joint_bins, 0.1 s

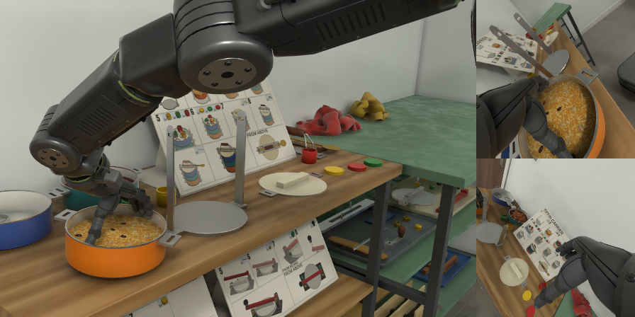R joints 36 134 -34 136 108 -38 24, 351 -380 410, 0 0 -100, 100 0 0, 81, tips 13 -10 103, 18 89 104, 3 89 105, -11 90 102, -24 88 86. L joints 73 14 -122 32 -23 57 78, 589 117 49, 0 0 -100, 6 100 0, 81, tips 3 24 93, 18 -110 89, 3 -111 91, -11 -111 88, -26 -105 70. Torso joints 840. Base. Camera 136 754 414, 36 -89 -29, -92 -39 3

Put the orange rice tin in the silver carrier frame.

128 128 128 128 128 128 128 255 128 128 128 128 128 128 128 128 128 128 128 128 128 128 128 128 128 128 128 128 128 128 255 128 128 128 128 128 128 128 128 128 129 129 128 128 128 128 128 128 128 128
